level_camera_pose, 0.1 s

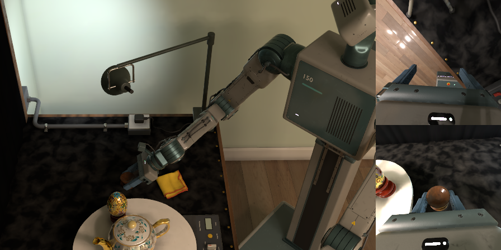R -139 1463 1247, -76 64 -12, -15 0 99, 52. L 284 1447 616, 0 100 0, -75 0 66, 110. Camera 1543, 4 69 73, 100 -6 0
R465866562424564488485500599052 L571862404500600500425500566110

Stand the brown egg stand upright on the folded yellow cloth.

R482866565424564488485500599049
